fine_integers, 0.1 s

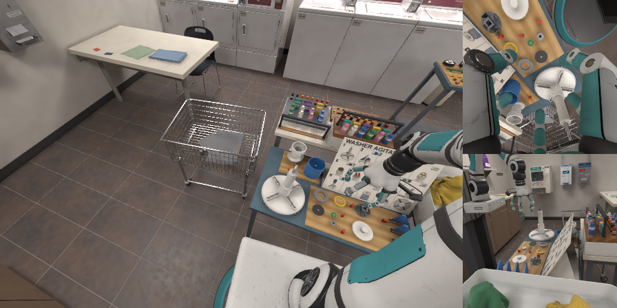R 456 -170 1023, 1 7 -100, 4 100 7, 100, tips 0 -63 147, 53 -17 147, 33 45 147, -33 45 147, -53 -17 147. Base. Camera 14 207 1645, 59 17 -79, 28 -96 0
45559,-17022,102349,610,31347,1127,10037,0,-6316,14703,5341,-1732,14701,3282,4500,14698,-3284,4500,14698,-5296,-1729,14700,0,0,0

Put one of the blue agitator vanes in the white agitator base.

44219,-21373,99881,749,31371,1256,8146,0,-5416,14703,4241,-1332,14701,2582,3600,14698,-2584,3600,14698,-4196,-1329,14700,-3,-2,3
